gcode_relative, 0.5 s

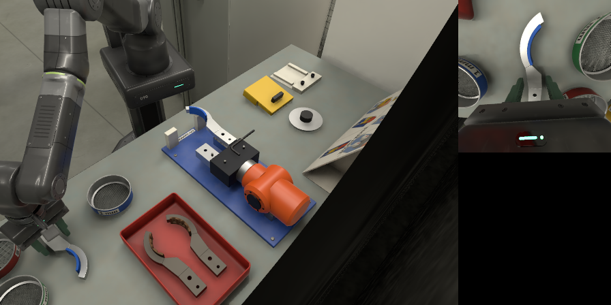R 580 -436 24, 0 0 -100, 43 -90 0, 46. Base. Camera 1059 -277 723, -55 34 -76, 51 86 2

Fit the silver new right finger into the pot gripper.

G91 G1 X-1.2 Y-0.4 Z-9.7
